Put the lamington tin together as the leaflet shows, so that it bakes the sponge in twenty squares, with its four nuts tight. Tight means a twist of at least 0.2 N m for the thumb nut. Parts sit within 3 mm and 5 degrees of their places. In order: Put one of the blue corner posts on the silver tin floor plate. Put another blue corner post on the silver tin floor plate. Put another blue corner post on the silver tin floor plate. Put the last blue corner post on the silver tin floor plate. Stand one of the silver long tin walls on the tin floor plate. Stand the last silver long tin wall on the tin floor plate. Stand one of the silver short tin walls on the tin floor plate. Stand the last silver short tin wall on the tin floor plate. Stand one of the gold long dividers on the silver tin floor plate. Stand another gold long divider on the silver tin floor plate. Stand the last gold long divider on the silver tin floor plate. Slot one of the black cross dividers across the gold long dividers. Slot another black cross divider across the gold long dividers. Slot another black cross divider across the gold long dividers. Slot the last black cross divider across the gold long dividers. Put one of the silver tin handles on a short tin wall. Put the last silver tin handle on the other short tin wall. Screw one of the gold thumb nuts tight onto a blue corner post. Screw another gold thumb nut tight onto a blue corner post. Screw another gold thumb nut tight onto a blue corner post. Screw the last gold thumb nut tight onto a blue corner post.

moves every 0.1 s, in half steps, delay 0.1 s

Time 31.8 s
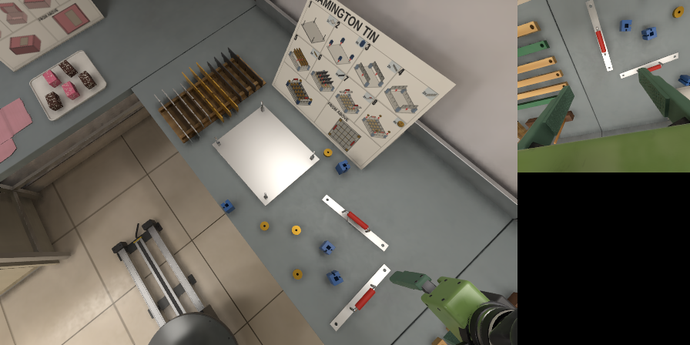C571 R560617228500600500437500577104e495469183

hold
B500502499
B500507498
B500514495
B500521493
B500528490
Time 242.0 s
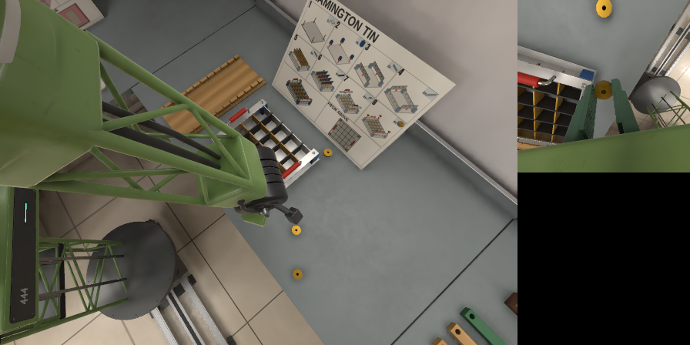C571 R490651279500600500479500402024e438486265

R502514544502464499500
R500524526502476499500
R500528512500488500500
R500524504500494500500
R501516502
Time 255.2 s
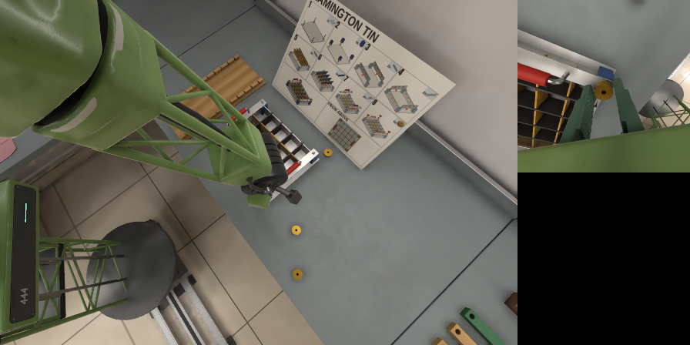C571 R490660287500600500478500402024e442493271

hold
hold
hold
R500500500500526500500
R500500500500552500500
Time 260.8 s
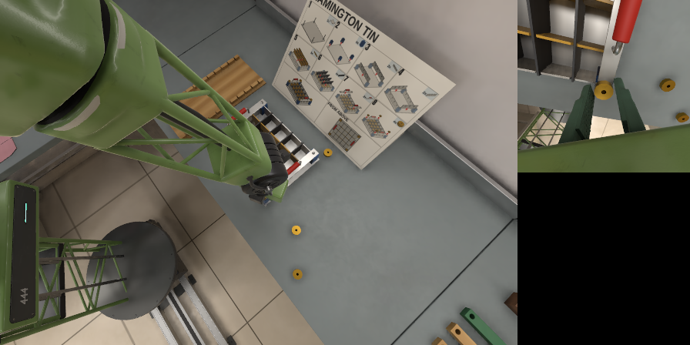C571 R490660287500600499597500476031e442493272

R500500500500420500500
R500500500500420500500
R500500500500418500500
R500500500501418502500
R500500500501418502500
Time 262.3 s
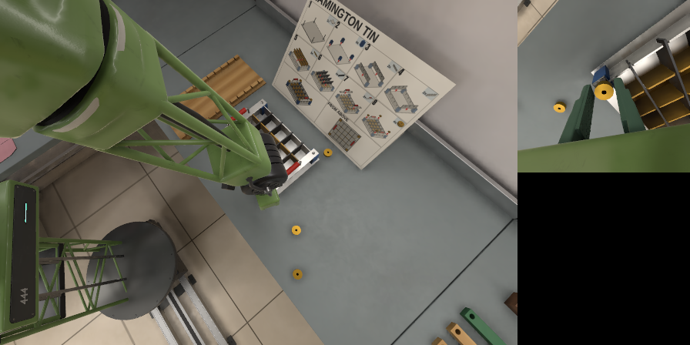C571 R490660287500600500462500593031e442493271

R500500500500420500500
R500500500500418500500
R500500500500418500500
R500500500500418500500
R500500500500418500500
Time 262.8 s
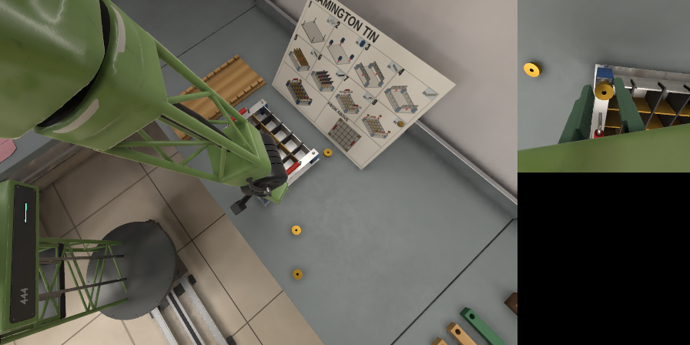C571 R490660287500600500409500541031e443493271

R500500500500418500500
R500500500500420500500
R500500500500420500500
R500500500500418500500
R500500500500418500500
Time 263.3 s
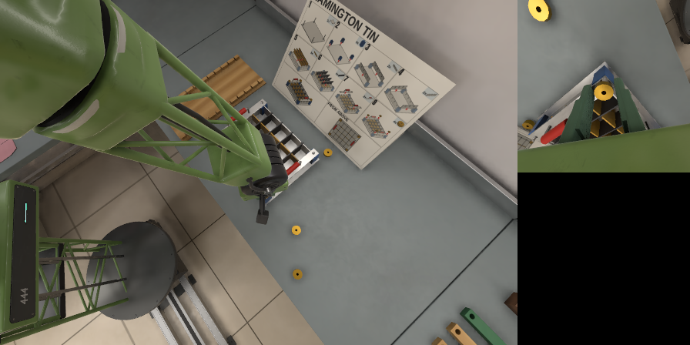C571 R490660287500600500405500468031e443493271

R500500500500418500500
R500500500500418500500
R500500500500422500500
R500500500500430500500
R500500500500444500500
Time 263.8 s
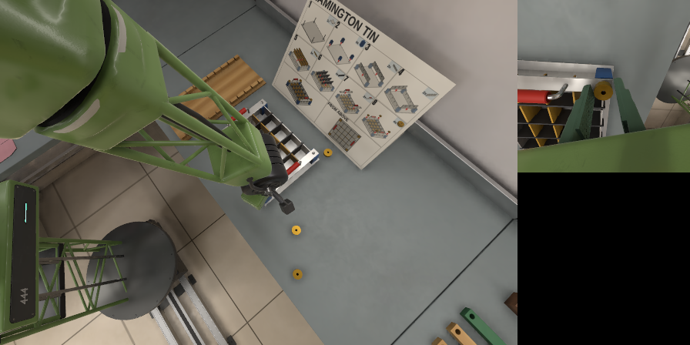C571 R490660287500600500459500409031e443493271

R500500500500468500500
hold
hold
R500500500500500500483
hold
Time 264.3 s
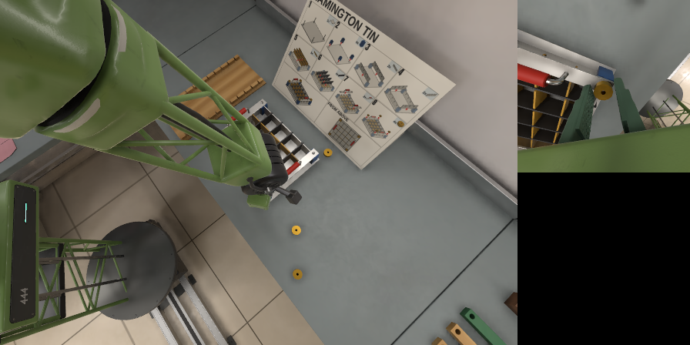C571 R490660287500600500478500402031e443493271

hold
hold
R500498500
hold
hold
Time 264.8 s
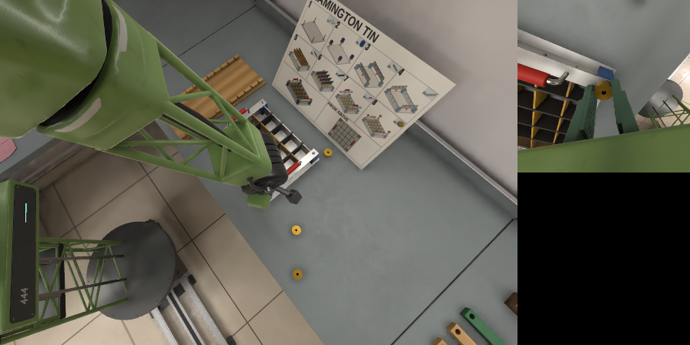C571 R490660287500600500479500402023e443493271

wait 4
R500496500
hold
hold
R500496500500526500500
R500496500500554500500
R500496500500570500500
R500496500500578500500
R500496500500582500500
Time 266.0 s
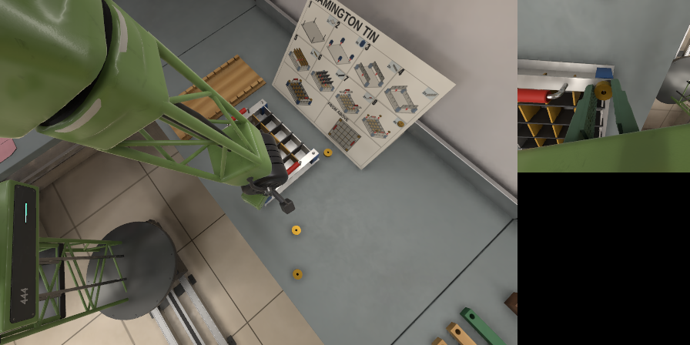C571 R490660287499600500442500418023e443493271

R500496500500584500500
R500496500500584500500
R500496500500584500500
R500496500500582500500
R500496500500582500500
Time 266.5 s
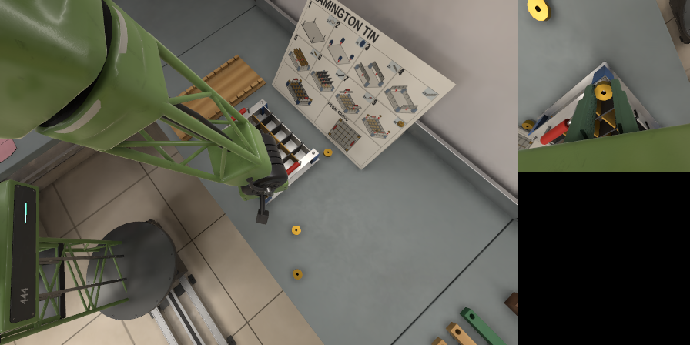C571 R490660287500600500402500482023e443493271

R500496500500584500500
R500496500500584500500
R500496500500584500500
R500496500500584500500
R500496500500584500500
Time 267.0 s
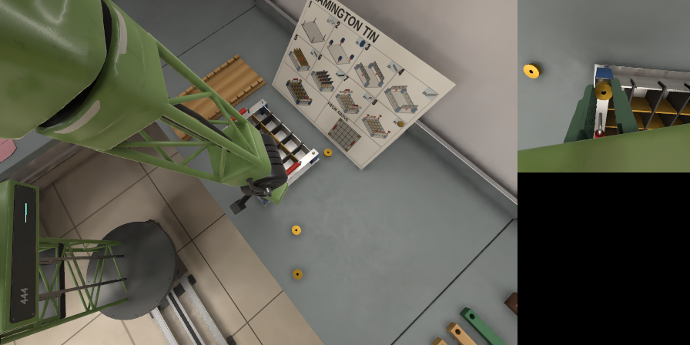C571 R490660287500600501422500563023e443493271

R500496500500582500500
R500496500500582500500
R500496500500584500500
R500496500500584500500
R500496500500584500500
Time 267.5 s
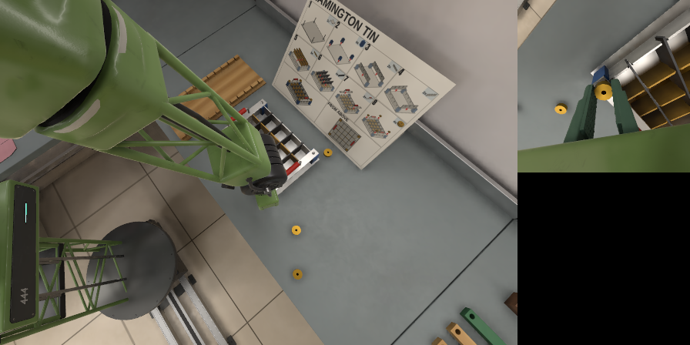C571 R490661287500600500488500599023e443493271

R500496500500584500500
R500496500500584500500
R500496500500584500500
R500496500500582500500
R500496500500582500500
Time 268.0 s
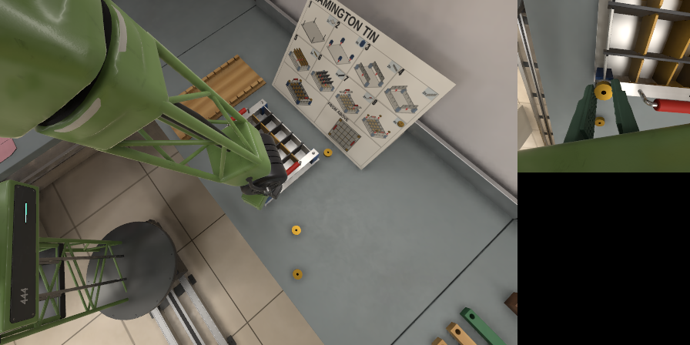C571 R490661287500600500555500584023e443493271

R500496500500584500500
R500496500500584500500
R500496500500584500500
R500496500500584500500
R500496500500584500500
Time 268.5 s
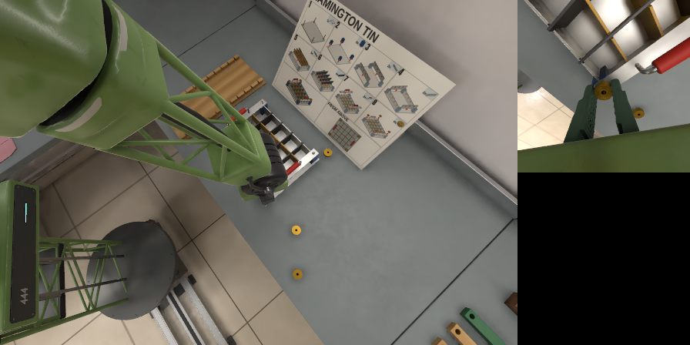C571 R490661287500600500599500514023e443493272

R500496500500582500500
R500496500500582500500
R500494500500584500500
R500494500500584500500
R500494500500578500500
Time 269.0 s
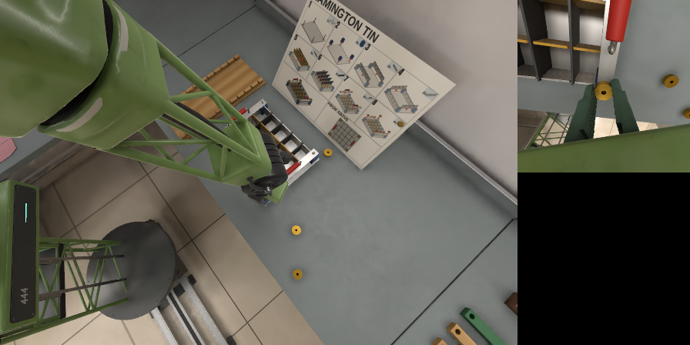C571 R490661287500600500580500441023e443493272

R500494500500570500500
R500494500500550500500
R500494500500524500500
hold
hold
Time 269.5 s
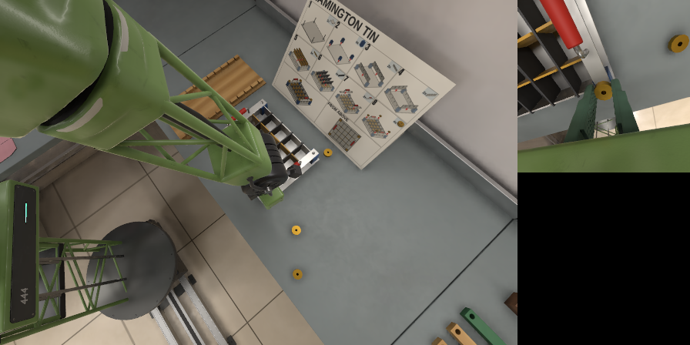C571 R490661287500600500553500415023e443493272

R500494500500500500515
R500494500500500500508
hold
hold
R500502500500496500500
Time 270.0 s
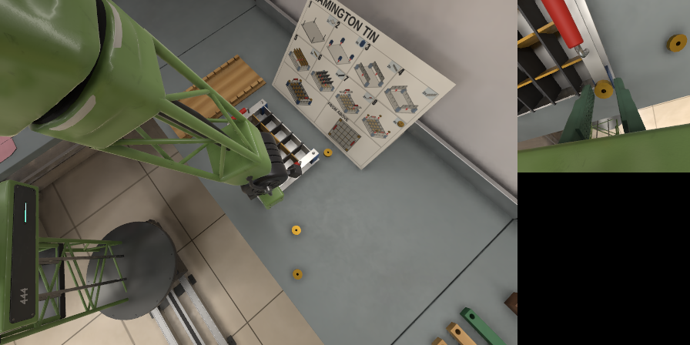C571 R490660287500600500553500415031e442493271

R499502498500484500500
R500502500500468500500
R500502500500444500500
R498500501500424500500
R500500500500418500500
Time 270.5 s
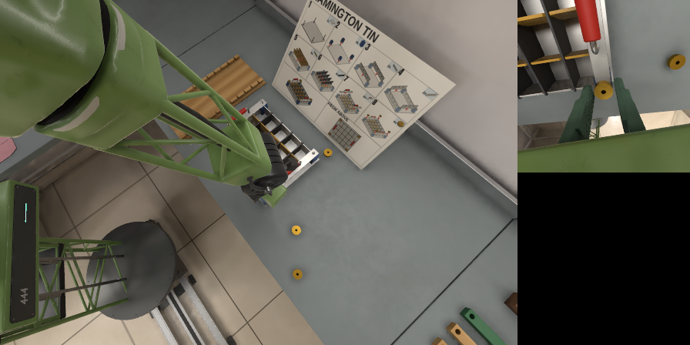C571 R490660287500600500582500443031e442493272

R500500500500418500500
R500500500500418500500
R500500500500418500500
R500500500500418500500
R500500500500418500500
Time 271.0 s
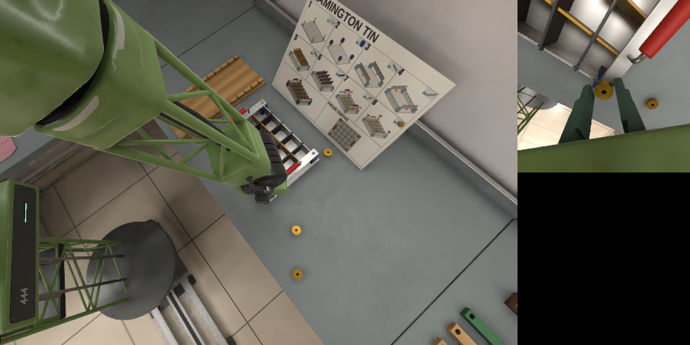C571 R490660287500600500599500515031e442493272

R500500500500420500500
R500500500500420500500
R500500500498418501500
R500500500498418501500
R500500500500418500500
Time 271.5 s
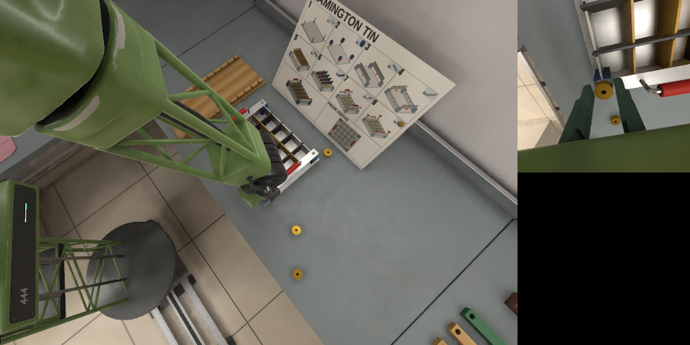C571 R490660287500600499561500579031e442493272

R500500500500418500500
R500498500500418500500
R500500500500418500500
R499500498500420500500
R500500500500420500500
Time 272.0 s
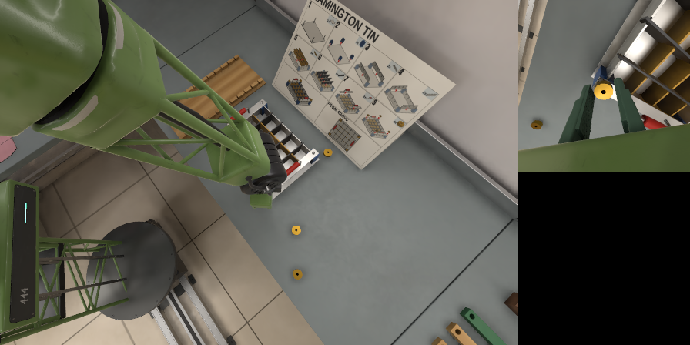C571 R490660287501600500497500600031e442493272

R500500500500418500500
R500500500500418500500
R500500500500418500500
R500500500500418500500
R500500500500420500500
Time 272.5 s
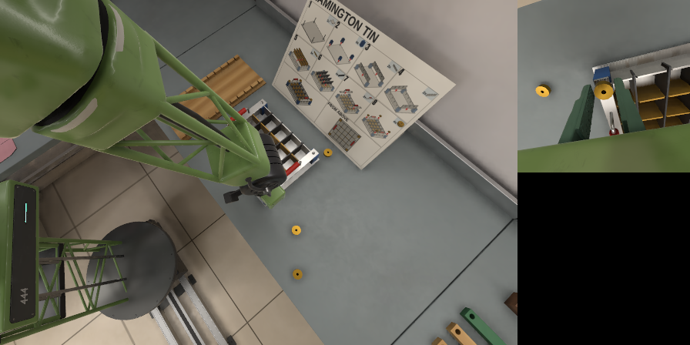C571 R490660287501600500429500571031e442493271

R500500500498420501500
R500500500498418501500
R500500500500418500500
R500500500500418500500
R500500500500418500500
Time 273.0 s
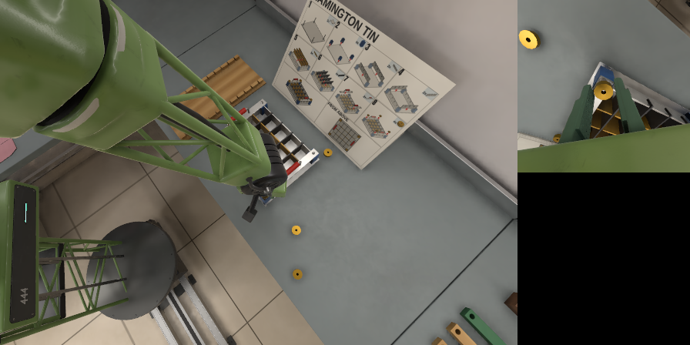C571 R490660287500600500400500495031e442493271

R501500502500418500500
R500500500500420500500
R500500500500420500500
R500500500500418500500
R500500500500418500500
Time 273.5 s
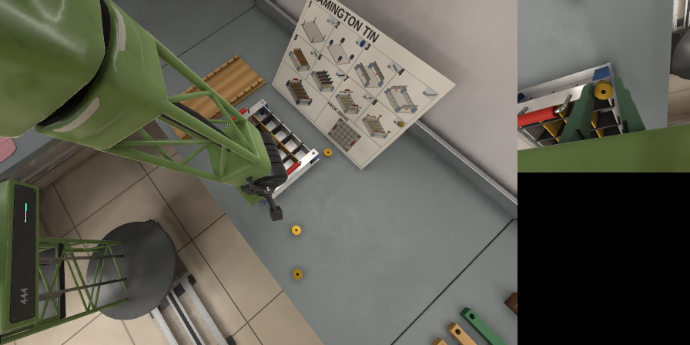C571 R490660287500600500431500428031e443493271

R500500500500422500500
R500500500500430500500
R500498500500446500500
R500498500500472500500
R500500500
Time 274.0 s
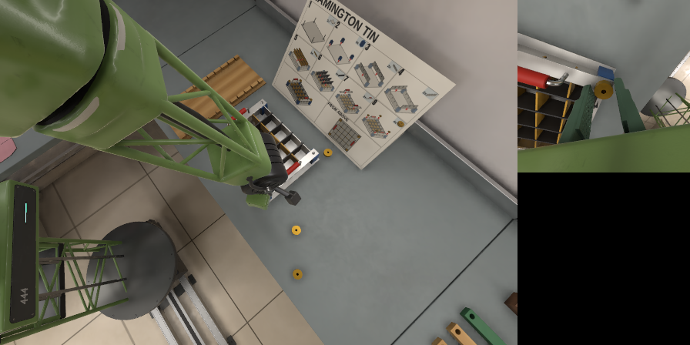C571 R490660287500600500477500403031e442493271

hold
R500500500500500500500
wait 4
R500502500
hold
hold
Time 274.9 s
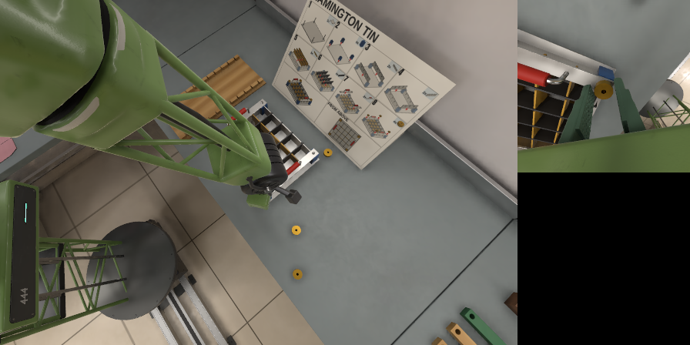C571 R490660287500600500478500402031e442493271

hold
R500500500500500500483
hold
hold
hold
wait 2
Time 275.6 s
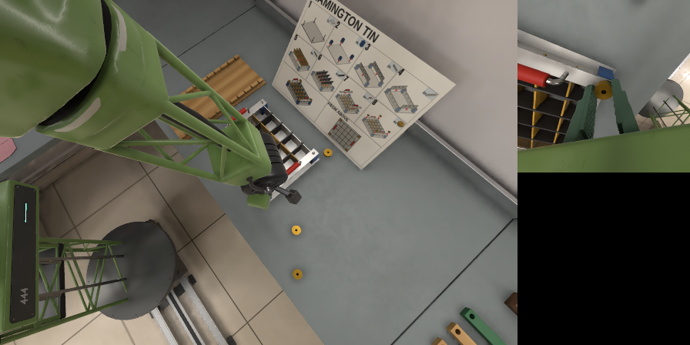C571 R490660287500600500478500402023e443493272

hold
hold
R500500500500524500500
R500500500500552500500
R500500500500570500500
R500500500500578500500
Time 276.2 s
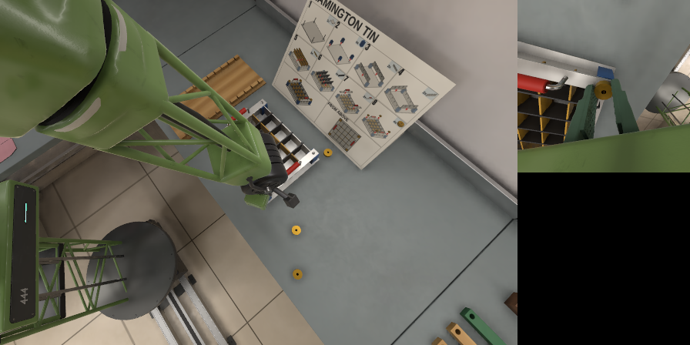C571 R490660287500600500455500411023e443493271

R500500500500582500500
R500500500500584500500
R500500500500584500500
R500500500500584500500
R500500500500584500500
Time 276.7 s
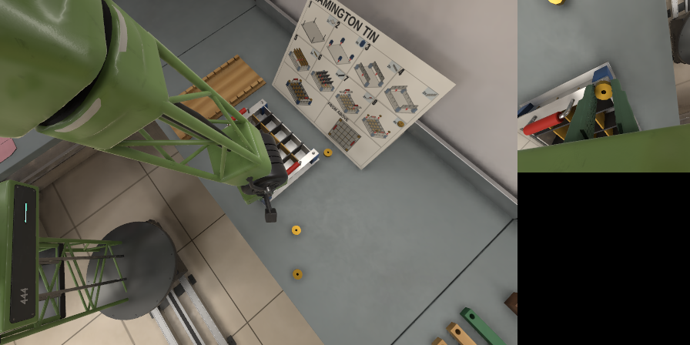C571 R490660287500600500408500460023e443493271

R500500500500584500500
R500500500500584500500
R500500500500582500500
R500500500500582500500
R500500500500584500500
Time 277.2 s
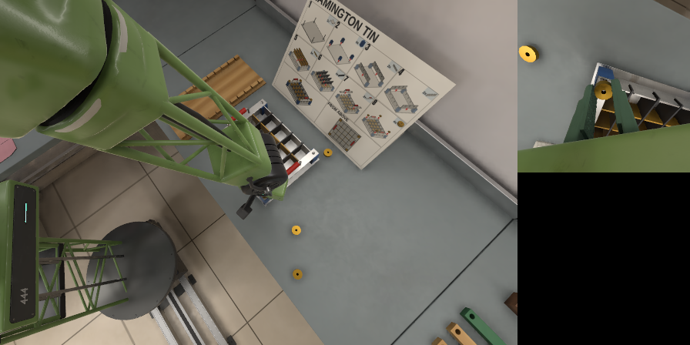C571 R490661287500600500409500542023e443493271

R500500500500584500500
R500500500500584500500
R500500500500584500500
R500500500500584500500
R500500500500582500500
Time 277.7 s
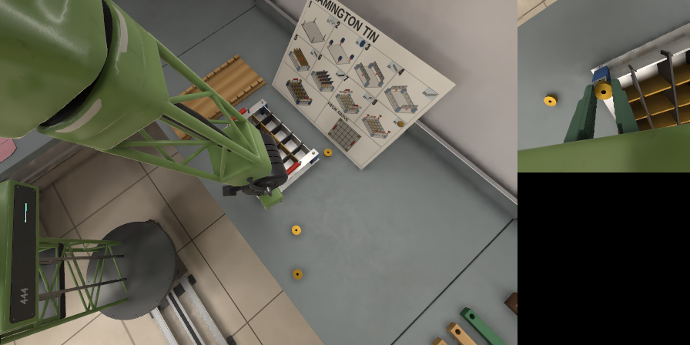C571 R490661287500600500466500594023e443493271

R500500500500582500500
R500498500500584500500
R500498500500584500500
R500498500500584500500
R500498500500584500500
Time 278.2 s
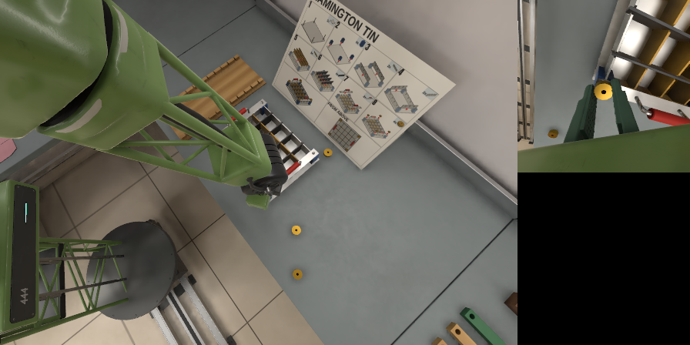C571 R490661287500600500541500591023e443493271

R500498500500584500500
R500498500500582500500
R500498500500582500500
R500500500500584500500
R500500500500584500500
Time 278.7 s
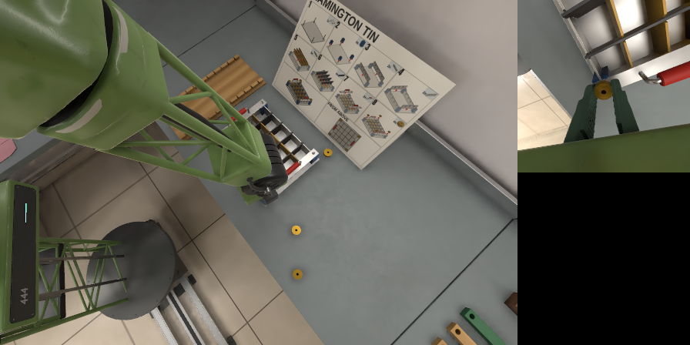C571 R490661287500600500590500544023e443493271

R500500500500584500500
R500498500500584500500
R500498500500584500500
R500498500500582500500
R500498500500582500500
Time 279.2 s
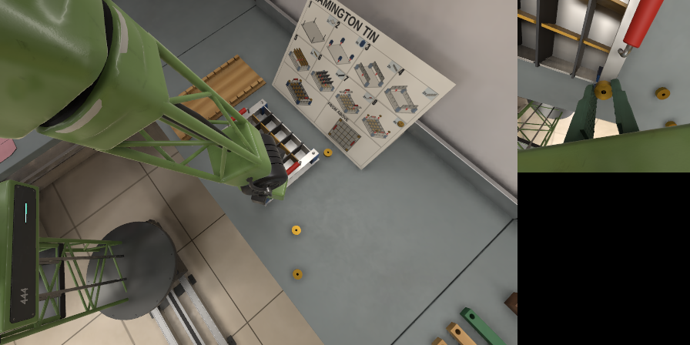C571 R490661287500600500592500461023e443493271

R500498500500578500500
R500498500500570500500
R500498500500550500500
R500498500500524500500
hold
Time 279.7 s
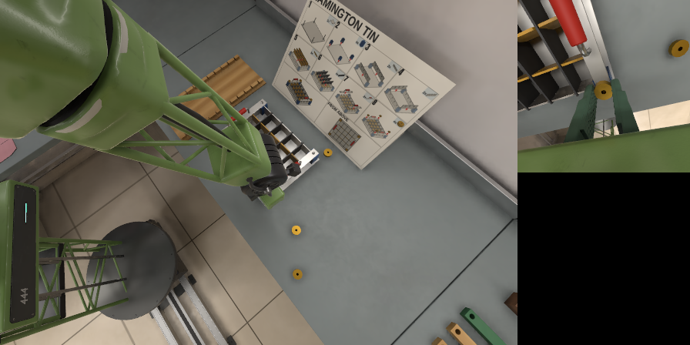C571 R490661287500600500556500417023e443493271

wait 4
R500496500
hold
hold
R500496500500500500514
R500496500500500500508
hold
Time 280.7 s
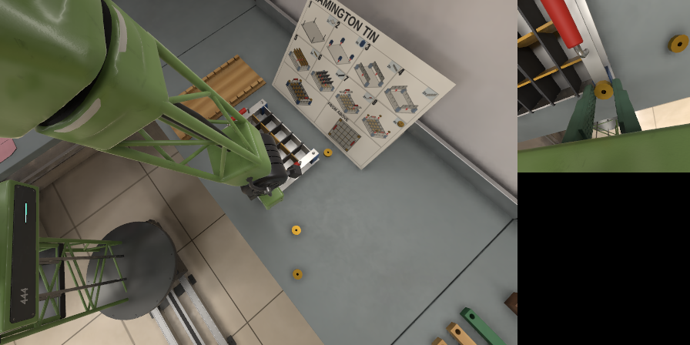C571 R490660287500600500554500416032e442493271

hold
R500502500500492500500
R500500500500478500500
R500500500500456500500
R500500500500432500500
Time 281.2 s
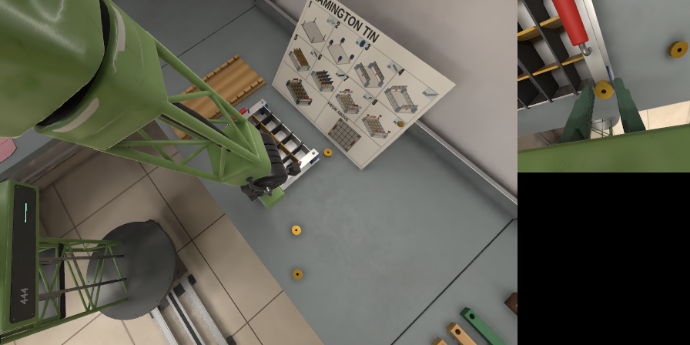C571 R490660287500600500567500426031e442493271

R500500500500420500500
R500500500500418500500
R500500500500418500500
R500500500500418500500
R500502500500418500500
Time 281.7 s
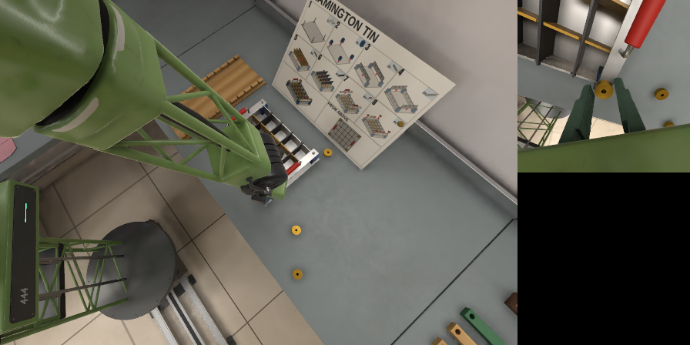C571 R490660287500600500599500485031e442493271

R500500500500418500500
R500500500500418500500
R500500500500418500500
R500500500500420500500
R500500500500420500500
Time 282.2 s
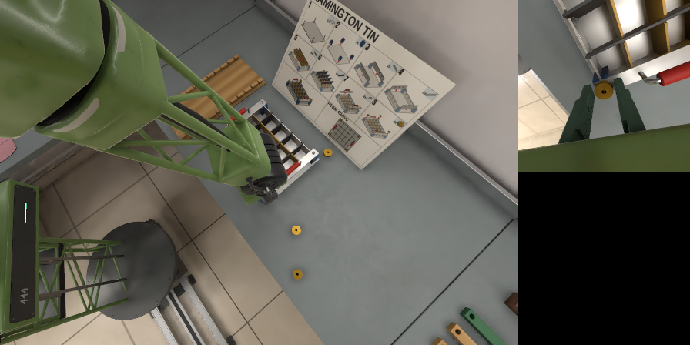C571 R490660287500600500582500557031e443493271

R500500500500418500500
R500500500500418500500
R500500500500418500500
R500500500500418500500
R500500500500418500500
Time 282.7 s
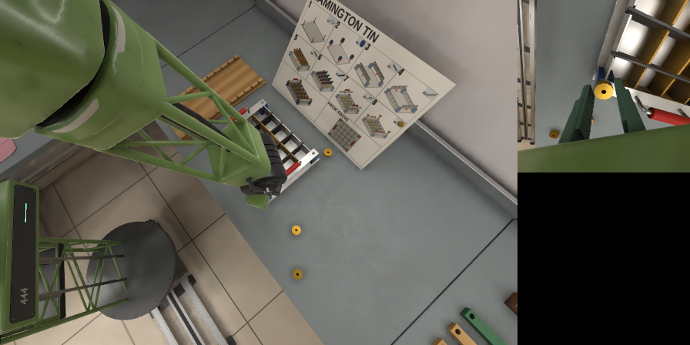C571 R490660287500600500513500599031e443493271

R500500500500420500500
R500500500500420500500
R500500500500418500500
R500500500499418498500
R500500500499418498500
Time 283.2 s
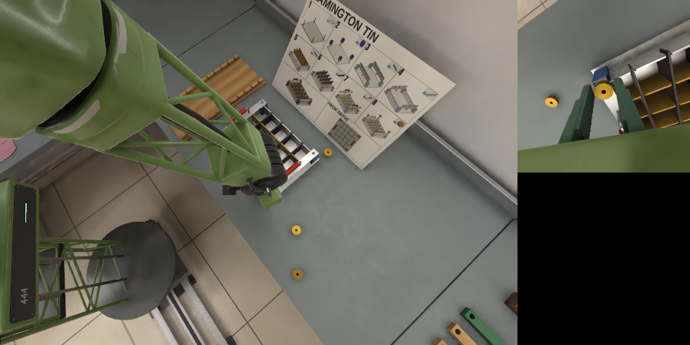C571 R490660287500600501447500585031e443493271

R500500500500418500500
R500500500500418500500
R500500500500420500500
R498500501500420500500
R500500500500418500500
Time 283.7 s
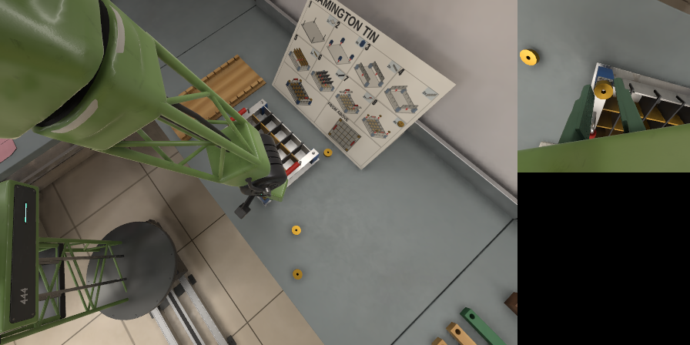C571 R490660287500600501403500526031e443493271

R500500500500418500500
R500500500500418500500
R500500500500418500500
R500500500500418500500
R500500500500418500500
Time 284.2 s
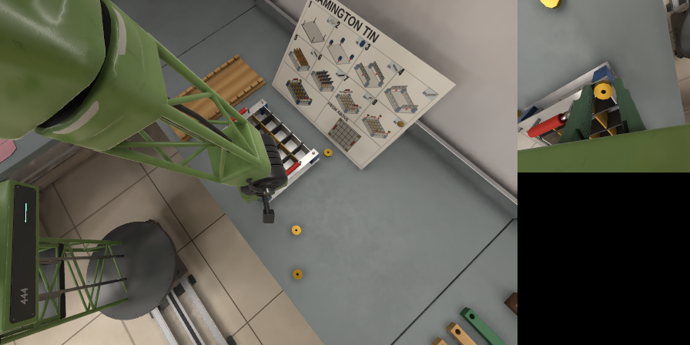C571 R490660287500600501412500452031e443493271

R500500500499420498500
R500500500499420498500
R500500500500426500500
R500500500500434500500
R500500500500458500500
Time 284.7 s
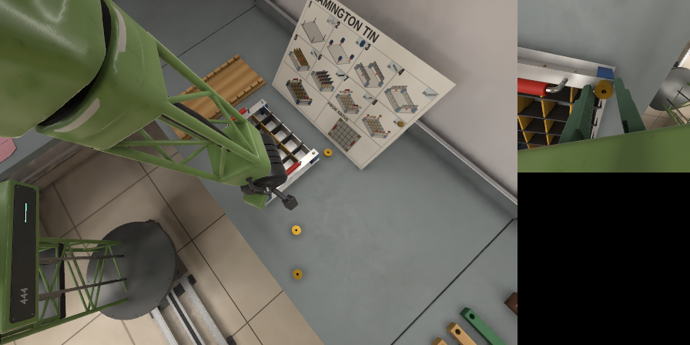C571 R490660287500600500472500404031e443493271

R500500500500484500500
hold
hold
hold
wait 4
R500502500500500500483
